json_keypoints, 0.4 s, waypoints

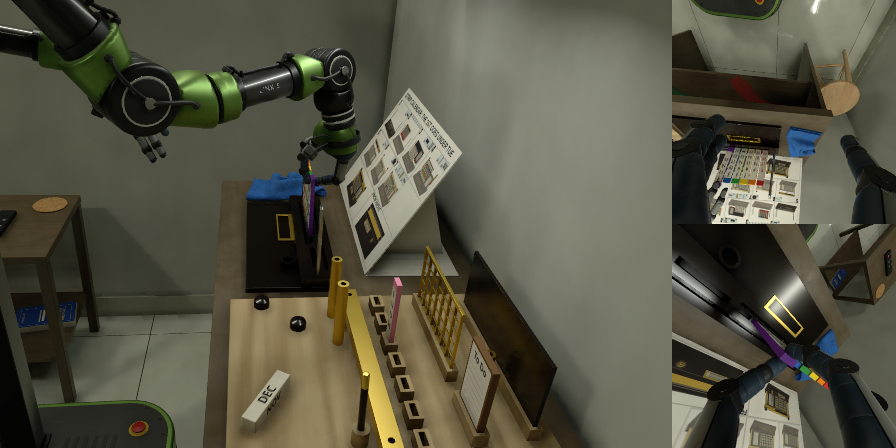R 556 117 955, -23 40 -89, -72 55 43, 13, tips 0 -6 143, 12 10 147, -12 38 147. L 232 296 959, 48 0 -88, 0 100 -1, 126, tips 0 72 146, 12 -71 147, -12 -71 147. Base. Camera 414 -915 1423, 16 86 -48, 99 -14 7
{"right": {"points": [583.7, 69.6, 1061.8, 567.3, 108.3, 948.2, 543.9, 126.1, 962.3], "thumb": [0.0, -5.7, 143.2], "index": [11.5, 9.8, 146.9], "middle": [-11.5, 38.1, 146.8]}, "left": {"points": [174.9, 296.0, 1064.6, 232.0, 368.5, 958.8, 232.6, 222.9, 959.6], "thumb": [0.0, 71.9, 145.5], "index": [11.5, -71.0, 146.7], "middle": [-11.5, -70.7, 146.5]}, "base": [0.0, 0.0, 0.000]}

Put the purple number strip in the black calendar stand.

{"right": {"points": [583.6, 69.5, 1051.1, 562.7, 111.6, 940.2, 548.4, 122.5, 948.9], "thumb": [0.0, 4.9, 138.0], "index": [11.5, -4.6, 140.6], "middle": [-11.5, 37.8, 146.8]}, "left": {"points": [174.7, 296.1, 1064.6, 231.9, 368.6, 958.9, 232.5, 223.2, 959.6], "thumb": [0.0, 71.8, 145.1], "index": [11.5, -70.3, 146.9], "middle": [-11.5, -70.5, 147.0]}, "base": [0.0, 0.1, 0.000]}
